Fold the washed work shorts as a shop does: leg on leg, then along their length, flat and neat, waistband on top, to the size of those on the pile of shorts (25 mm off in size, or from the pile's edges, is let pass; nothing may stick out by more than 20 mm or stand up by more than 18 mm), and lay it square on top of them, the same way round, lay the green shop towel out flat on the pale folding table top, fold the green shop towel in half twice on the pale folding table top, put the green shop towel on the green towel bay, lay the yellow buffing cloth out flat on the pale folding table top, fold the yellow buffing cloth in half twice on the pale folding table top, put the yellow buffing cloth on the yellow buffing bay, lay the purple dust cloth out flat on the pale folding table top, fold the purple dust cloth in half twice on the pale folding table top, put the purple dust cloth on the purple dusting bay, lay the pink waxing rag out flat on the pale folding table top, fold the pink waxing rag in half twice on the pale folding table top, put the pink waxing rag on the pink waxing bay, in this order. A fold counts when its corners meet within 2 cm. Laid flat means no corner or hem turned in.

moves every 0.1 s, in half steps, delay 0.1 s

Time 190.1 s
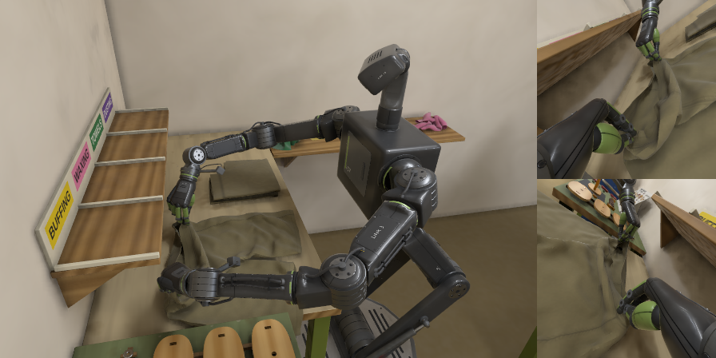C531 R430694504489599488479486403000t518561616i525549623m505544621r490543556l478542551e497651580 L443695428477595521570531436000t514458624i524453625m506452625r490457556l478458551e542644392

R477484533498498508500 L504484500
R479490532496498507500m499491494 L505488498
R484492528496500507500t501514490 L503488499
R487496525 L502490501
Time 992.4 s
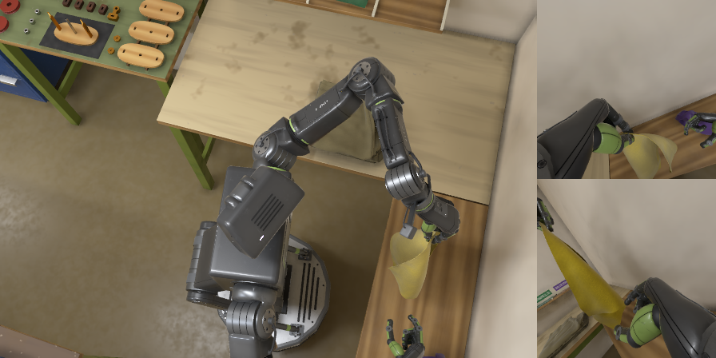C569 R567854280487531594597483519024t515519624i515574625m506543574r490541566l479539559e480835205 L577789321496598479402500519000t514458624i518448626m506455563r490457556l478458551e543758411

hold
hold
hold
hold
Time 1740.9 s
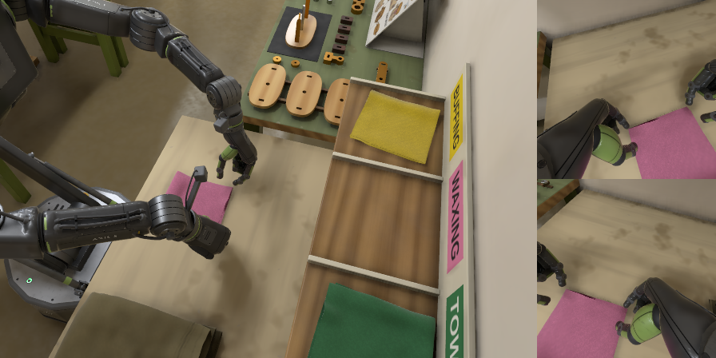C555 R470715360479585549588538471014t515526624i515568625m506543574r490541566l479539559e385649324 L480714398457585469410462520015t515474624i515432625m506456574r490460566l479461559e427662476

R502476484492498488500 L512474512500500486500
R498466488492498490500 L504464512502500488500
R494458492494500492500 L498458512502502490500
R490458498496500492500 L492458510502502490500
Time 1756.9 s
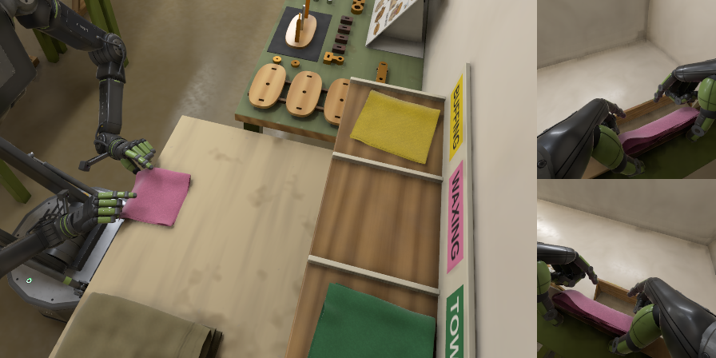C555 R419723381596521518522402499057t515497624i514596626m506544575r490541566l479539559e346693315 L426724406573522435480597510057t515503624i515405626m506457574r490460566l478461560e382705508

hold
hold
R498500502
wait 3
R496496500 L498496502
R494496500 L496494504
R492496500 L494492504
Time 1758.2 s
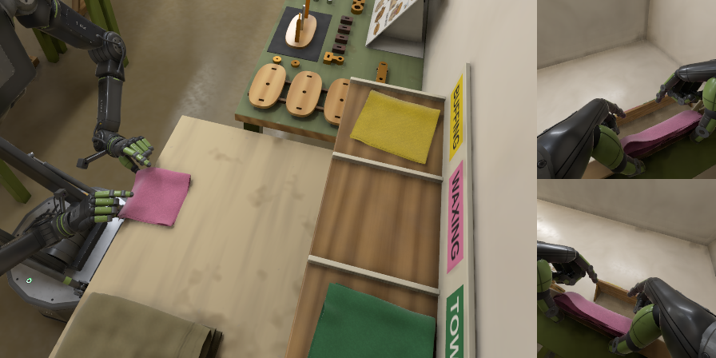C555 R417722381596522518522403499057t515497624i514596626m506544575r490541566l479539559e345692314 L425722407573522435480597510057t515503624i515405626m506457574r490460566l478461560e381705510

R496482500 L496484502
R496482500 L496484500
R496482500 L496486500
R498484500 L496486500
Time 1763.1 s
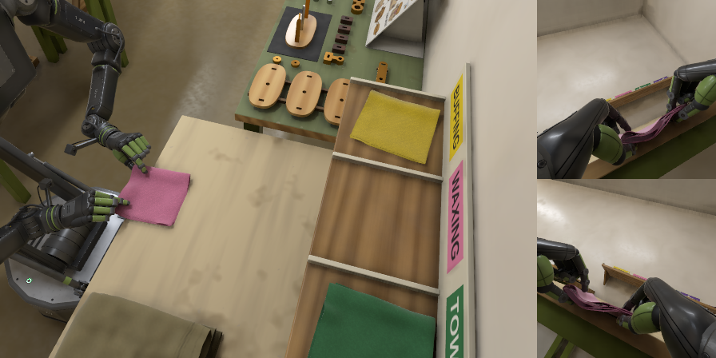C555 R415722381588543521545411495000t515536626i517554626m506543574r490541566l479539560e342687308 L422722407564543436459589519009t515473624i516441625m507457574r490460566l479461560e380702516

Rt501515495i502485495m500500497r500500497l501500497 Li501505500
Rt501515495m500500497r500500497
Rm500500497r500500497l501501497 Li500505500
Rm500500497r500500497 Li500504499
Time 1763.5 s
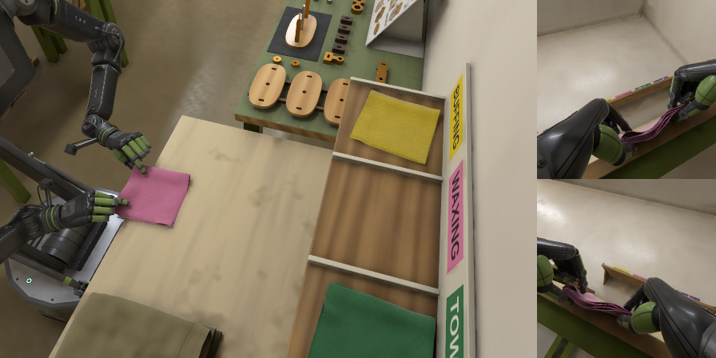C555 R415722381588543521545411495000t515536626i516553626m506544571r490541563l479539557e342687308 L422722407564543436459589519007t515473624i517447626m507457574r490460566l479461560e380701516

Rm500500497r500500497l500500498 Li501505499
Rm500500497r500500497l500500498
Rm500500497l500500498
Rm500500497r500501497l500501498 Lt500495500r500500499l500500499
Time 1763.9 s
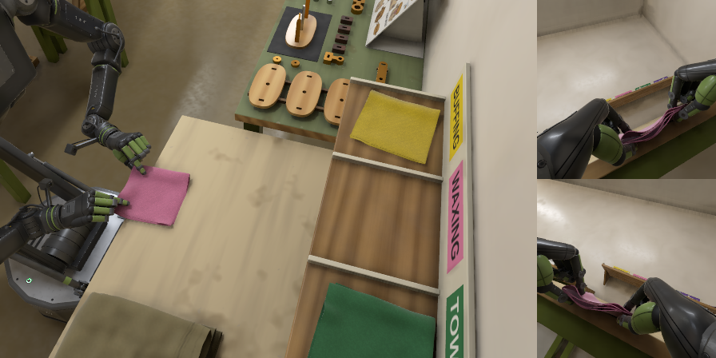C555 R415722381588543521545411495000t515536626i516553626m506544568r490540560l479540554e342687308 L422722407564543436459589519005t515474624i517451625m507457574r490460566l479461560e380701516

Rm500500497l500501498 Lt500489499i500506498m500500498r500500498l500500498
Rm500500497 Lt500486497i501510496m500500497r500500497l500500497
Rm500501498r499501499l500501499 L498496500t501488497i502511496m500500497r500500497
L500496500t501489497m500500497r500500497l501500497
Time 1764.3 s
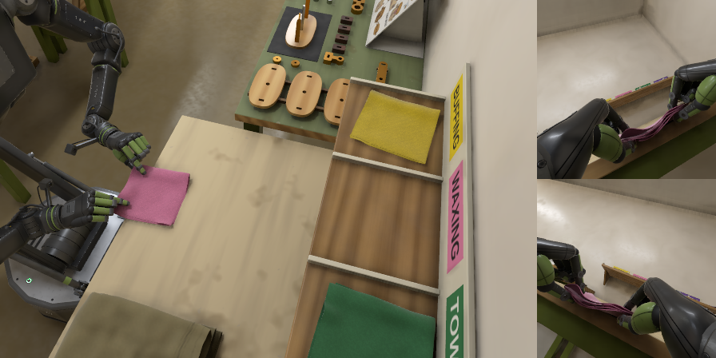C555 R415722381588543521545411495000t515536626i516553626m506544564r490541557l479541552e342687308 L422722407564543436459589519000t515469624i517451625m507457573r491460564l479461558e380701516

Rm500501499r500501499 L500496500m500500497r500500497
Rr500501499 Lt500488497i501511495m500500497r499500497l501499498
Lm500500497r499500497l500500498
L500498500m500500497l500500498
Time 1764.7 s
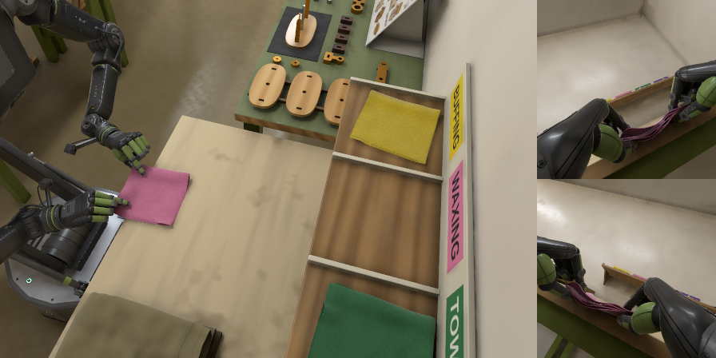C555 R415722381588543521545411495000t515536626i516553626m506545563r490542556l478542551e342687308 L422721407564543436459589519000t516469624i519452625m507457569r490460561l479460555e380701516

Lm500500497r500499497l500500498
Lm500500497l500499498
hold
Lm500499498r500499499l500499499
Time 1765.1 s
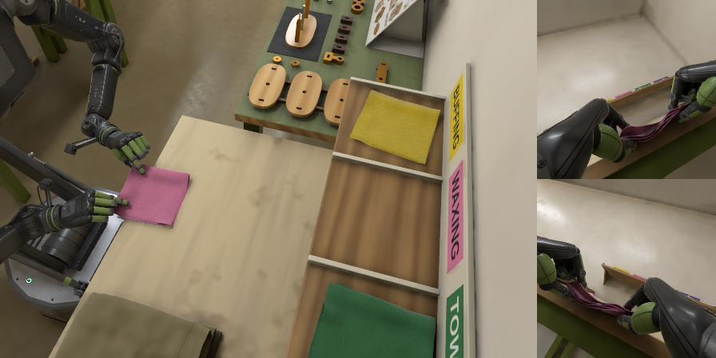C555 R415722381588543521545411495000t515536626i516553626m506545563r490543556l478542551e342687308 L422721407564543436459589519000t515468624i519451625m507457565r490459558l479460552e380701516

Lr500499499l500499499
R500496502500500502500 L500498500m500499499
R502488500500502504500 L502488500502498504500r500499499
R506474498502502506500 L506476500502498506500r499499499
R510462498502500510500 L510466500502500510500
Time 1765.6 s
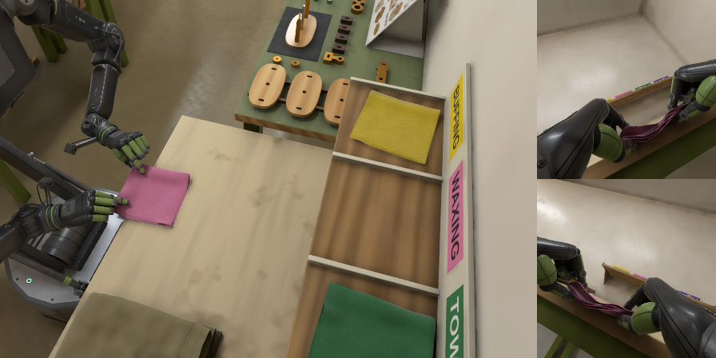C555 R415721381587544521546412495000t515536626i516553626m506545563r490543556l478542551e342686308 L422720407564544437458589519000t515468624i519452625m507455563r490458556l478458551e380701516

R514454498502500512500 L516456498502500512500
R520450495504500514500 L520450495502498514500r500499500
R526444491504502514500e510464482 L522448497504498514500
R528446493504502514500 L522448495504498514500
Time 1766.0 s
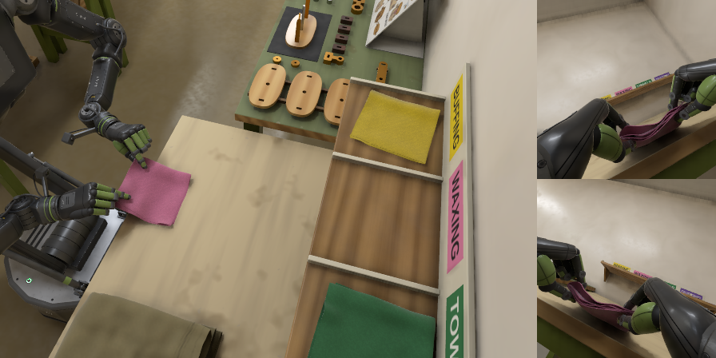C555 R419711380582552522555417492000t515536626i516553626m506545563r490543556l478542551e343679303 L426711406560552439449583521000t515468624i519452625m507455563r490457556l478458551e383698517

R528448495504502512500 L522448493502498512500e534486493
R530452497504502510500 L526450489502498510500
R532452495504502508500 L532450489502498508500
R534450493504504508500e522468493 L536450489500496508500
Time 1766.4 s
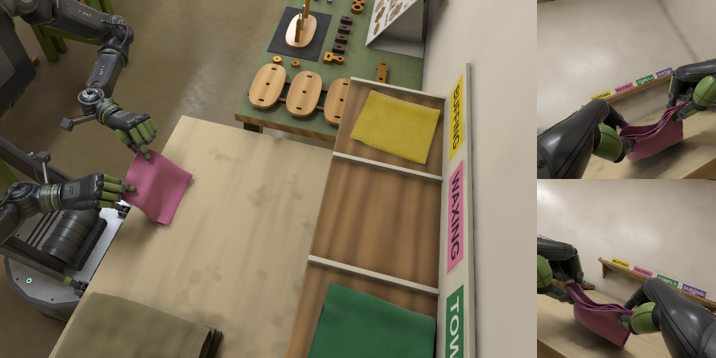C555 R424702379578558522561422489000t515536626i516553626m506545563r490543556l478542551e345675302 L431702405556558440442579522000t515468624i519452625m507455563r490457556l478458551e389696516

R534450489502504508500 L536452491500496510500
R536450489502504508500 L536452493502496510500
R534452489502504508500 L534452493502498508500e544474483
R532450491502502506500 L530450493500498506500
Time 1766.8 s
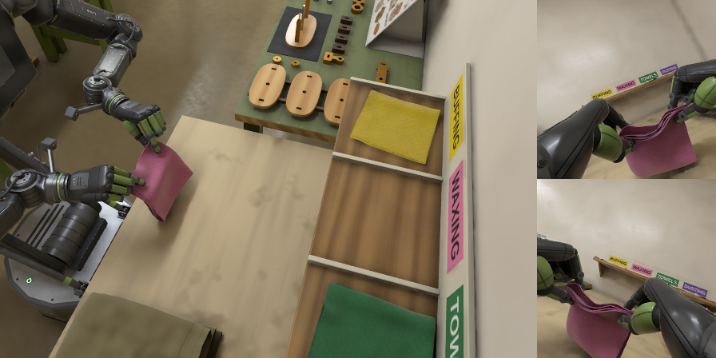C555 R433690377575563522566427484000t515536626i516553626m506545563r490543556l478542551e351666300 L440691403553563443436574521000t515468624i519452625m507455563r490457556l478458551e400691511

R532446491502502506500e522462497 L528450495502496506500
R530446493 L528448495
R528448495500502504500 L530446493500498504500
R528446495502502506500 L532446493500498506500e536462483
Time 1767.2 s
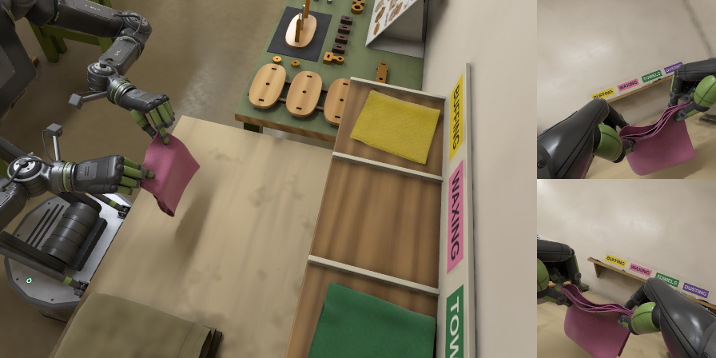C555 R439681375573565522568429483000t515536626i516553626m506545563r490543556l478542551e354660300 L445682401552565444433571521000t515468624i519452625m507455563r490457556l478458551e405687508

R528446495502502506500 L534448495502498504500
R528448497500502504500 L532450497502498504500
R524456499500502504500 L524458497502498504500
R518462500500502502500e516472504 L518464498
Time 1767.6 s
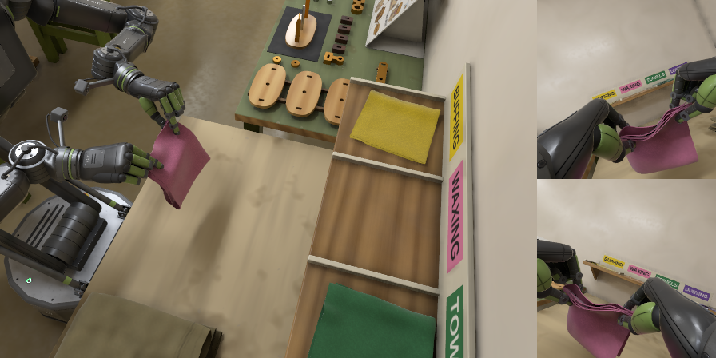C555 R446670374570568521571432481000t515536626i516553626m506545563r490543556l478542551e358653300 L453671400550568446430568520000t515468624i519452625m507455563r490457556l478458551e412679505

R510472500500502502500 L512472498500498502500
R504484498 L506484500
hold
hold
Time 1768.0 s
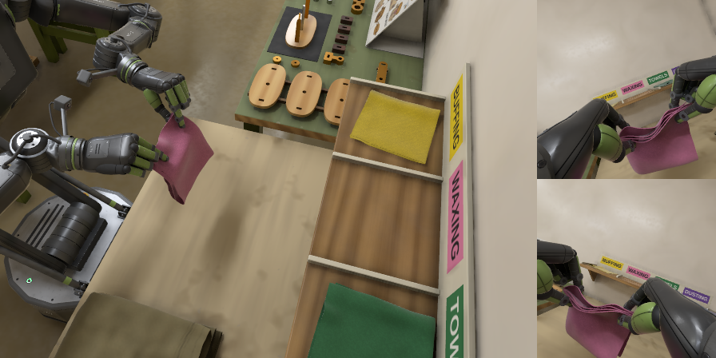C555 R449665374569569521572434480000t515536626i516553626m506545563r490543556l478542551e360649301 L456665399549569446428567520000t514468624i519452625m507455563r490457556l478458551e416676502

R498498502
hold
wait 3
R498496500 L498494500
R498484500e500486500 L498484500e500482502
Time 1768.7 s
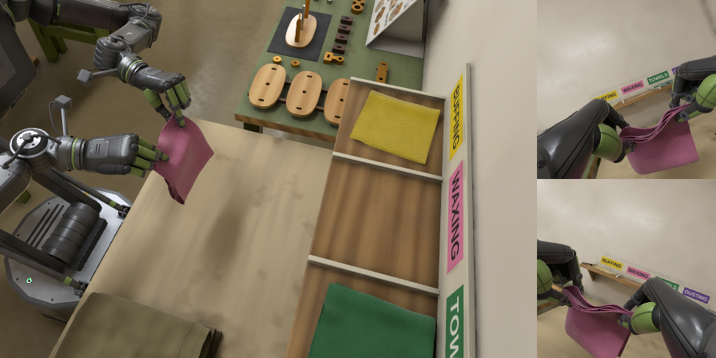C555 R449665373569569521572434480000t515536626i516553626m506545563r490543556l478542551e360649301 L456666399549569446428567520000t514468624i519452625m507455563r490457556l478458551e416676502

R498468500e500470500 L498470502e500464504
R498454502e500458500 L498454502e500454502
R498448502e500452500 L496446500e502452498
R498444502e500450500 L498444500e502452498
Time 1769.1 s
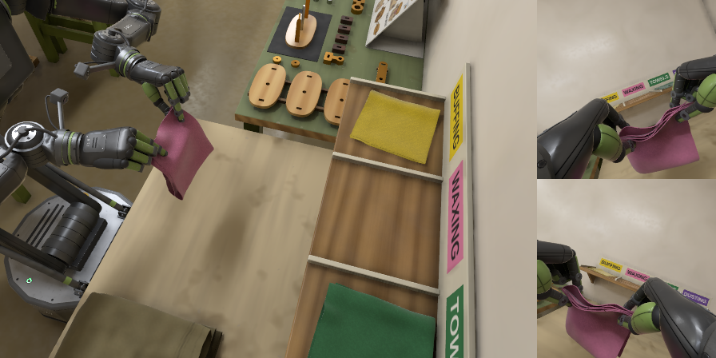C555 R449659373569569521572434480000t515536626i516553626m506545563r490543556l478542551e360643301 L456660399549569446428567520000t514468624i519452625m507455563r490457556l478458551e416670503

R496448500e500452500 L498450502e502454500
R496456500e500458500 L498456502e500458502
R498458502e500460500 L498458502e500460500
R498458502e500460500 L498458500e500460500
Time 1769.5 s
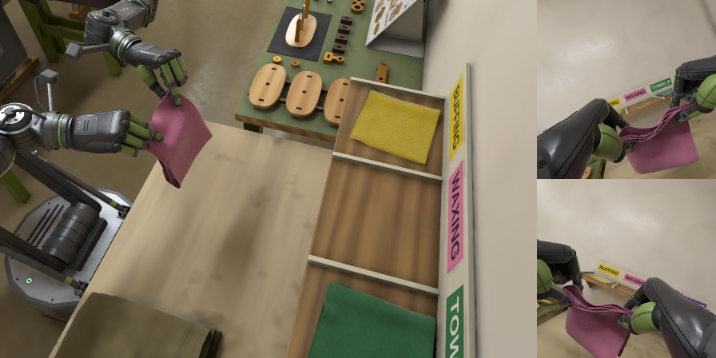C555 R449648373569569521572434480000t515536626i516553626m506545563r490543556l478542551e360633301 L456649399549569446428567520000t514468624i519452625m507455563r490457556l478458551e416660502

R498464502e500464500 L498466500e496464502
R498482500 L498482502
hold
hold
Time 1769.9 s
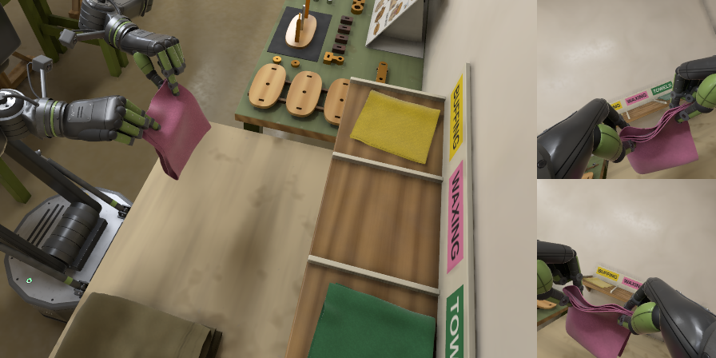C555 R449641373569569521572433480000t515536626i516553626m506545563r490543556l478542551e360625301 L456642399549569446428567520000t514468624i519452625m507455563r490457556l478458551e416653503

L496494500
L496494500
hold
R498496502
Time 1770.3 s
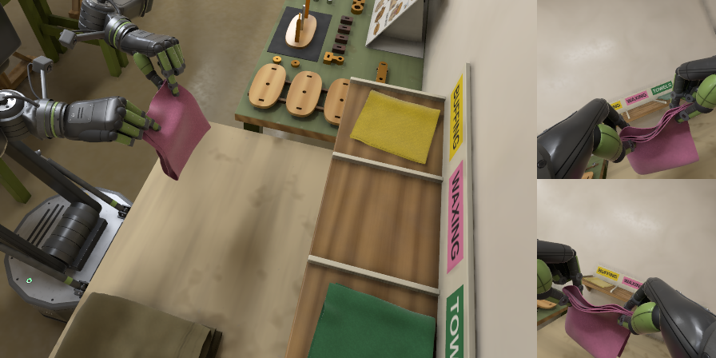C555 R449642373569569521572434480000t515536626i516553626m506545563r490543556l478542551e360626301 L456642399549569446428567520000t514468624i519452625m507455563r490457556l478458551e416653503

hold
B504499500
B513496500
B523492500
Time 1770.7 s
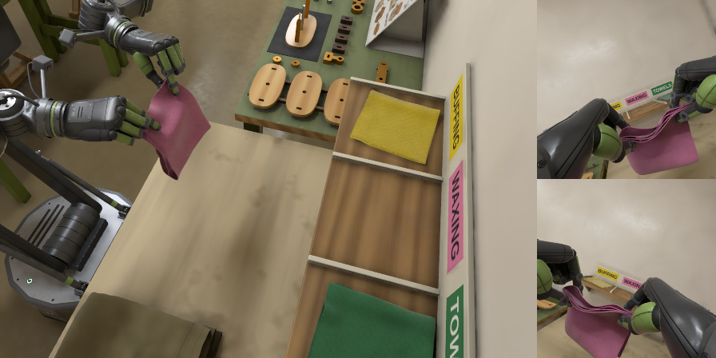C555 R449641373570569521572433480000t515536626i516553626m506545563r490543556l478542551e361626301 L456642399549568446428567520000t514468624i519452625m507455563r490457556l478458551e416653502

B532489500
B540487499
B545486499
B550484500
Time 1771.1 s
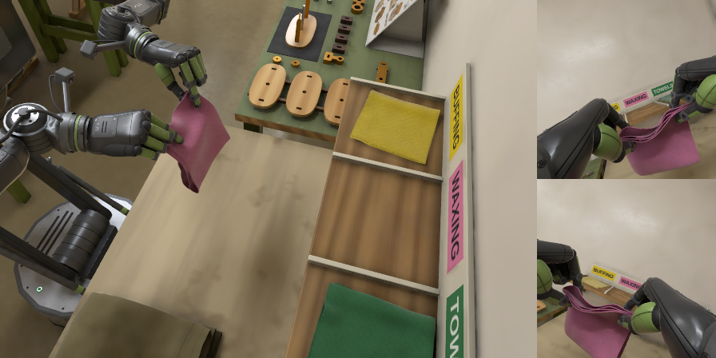C555 R462641364569569520572434480000t515536626i516553626m506545563r490543556l478542551e372626293 L470642390549569446428567520000t514468624i519452625m507455563r490457556l478458551e427653495

B552483500
B553483500
B551484499
B547484499
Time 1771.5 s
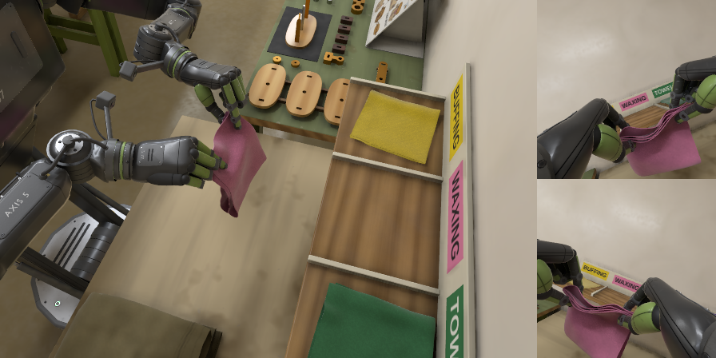C555 R482642351569569521572434480000t515536626i516553626m506545563r490543556l478542551e391626280 L490642377549569446428567520000t514468624i519452625m507455563r490457556l478458551e447653482

B542486500
B536488500
B528491500
B518494500
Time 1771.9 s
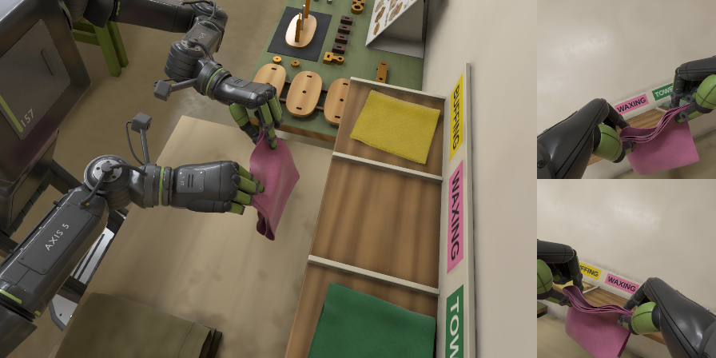C555 R497642340569569521572434480000t515536626i516553626m506545563r490543556l478542551e407626269 L505642366549569446428567520000t514468624i519452625m507455563r490457556l478458551e463653471

B508498500
hold
hold
hold
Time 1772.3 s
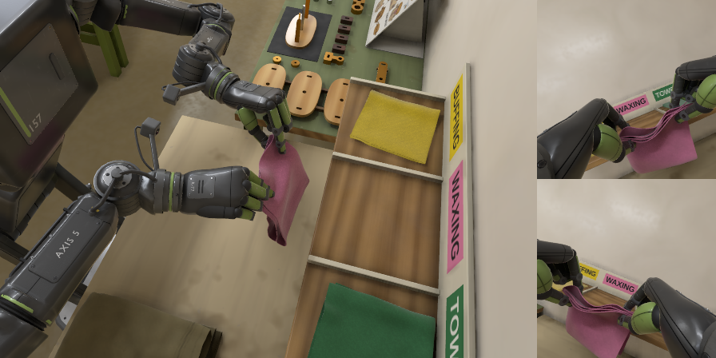C555 R499641339570569520572433480000t515536626i516553626m506545563r490543556l478542551e411626266 L507642365549569446429567520000t514468624i519452625m507455563r490457556l478458551e468653468

hold
hold
hold
hold
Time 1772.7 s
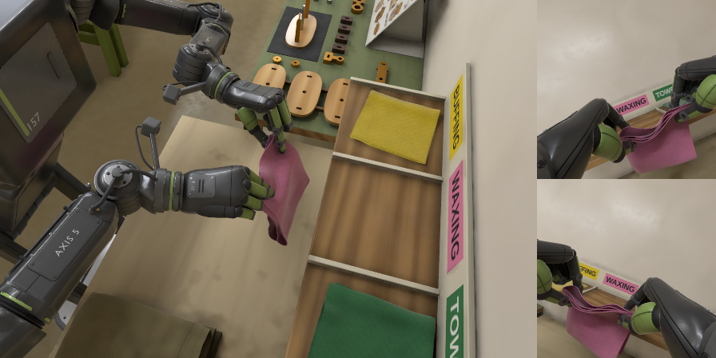C555 R500642339569569520572434480000t515536626i516553626m506545563r490543556l478542551e411626266 L508643364549569446428567520000t514468624i519452625m507455563r490457556l478458551e468653468

hold
hold
hold
hold
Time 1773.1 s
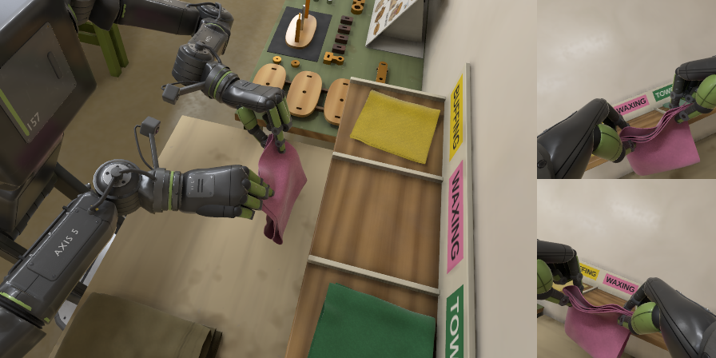C555 R500641339569569520572434480000t515536626i516553626m506545563r490543556l478542551e411626266 L507642365549569446428567520000t514468624i519452625m507455563r490457556l478458551e468653468

hold
R500486502 L498484502
R500472504 L498470504
R502460502 L502458502
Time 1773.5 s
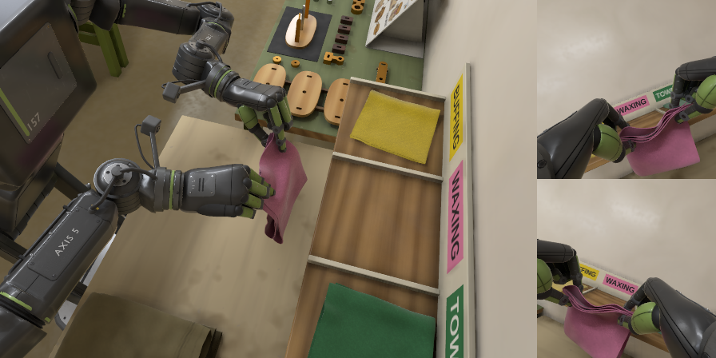C555 R500640339569569521572434480000t515536626i516553626m506545563r490543556l478542551e412625266 L507640365549569446428567520000t514468624i519452625m507455563r490457556l478458551e468652468

R506454502 L506452502
R514450500 L512450502
R518452498500498498500e508472504 L516454502498502500500
R526458495500500496500 L522460499e512470498
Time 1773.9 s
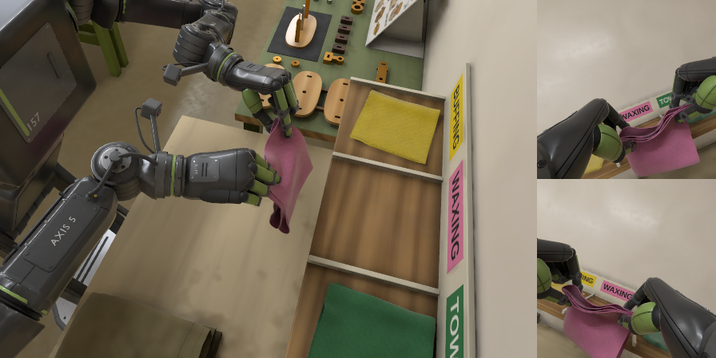C555 R503630339569569521572433480000t515536626i516553626m506545563r490543556l478542551e413621267 L510631365549569446428567520000t514468624i519452625m507455563r490457556l478458551e471647466

R532466493498500494500 L530466497
R540470493498500492500 L540468493500500502500
R548476493498500492500 L548474489
R552482491498500492500 L552478489
